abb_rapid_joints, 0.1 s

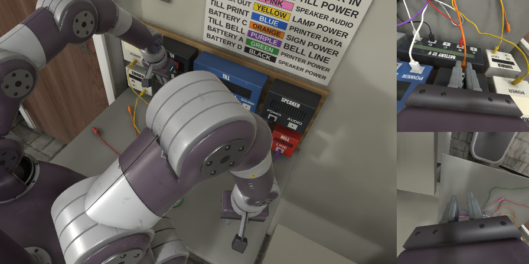R joints 31 -16 52 121 19 20 -74, 270 -285 208, 11 6 -99, -43 90 1, 24. L joints -7 37 28 70 -5 25 11, 609 133 194, 36 0 -93, 0 100 -1, 11. Torso joints 781. Base. Camera -50 -307 896, 57 26 -78, 48 -87 6
T_ROB_R: MoveAbsJ [30.9,-16.2,51.8,121.5,19.0,20.3,-73.9], vmax, fine, tool0;
T_ROB_R: g_MoveTo 24.1;
T_ROB_L: MoveAbsJ [-6.6,36.6,28.0,69.8,-5.0,24.8,10.9], vmax, fine, tool0;
T_ROB_L: g_MoveTo 10.9;
Set_torso [781.2];
Set_base [0.0,0.0,0.0];

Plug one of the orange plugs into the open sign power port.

T_ROB_L: MoveAbsJ [-6.6,36.6,28.0,69.9,-5.0,24.8,10.9], vmax, fine, tool0;
T_ROB_L: g_MoveTo 0.0;
